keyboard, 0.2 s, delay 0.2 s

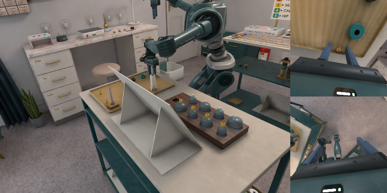R 61 221 1644, 0 100 0, 16 0 99, 110. L 1 536 1227, 0 100 0, -57 0 82, 44. Base. Camera 558, -4 50 87, 100 9 0

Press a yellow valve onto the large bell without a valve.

-
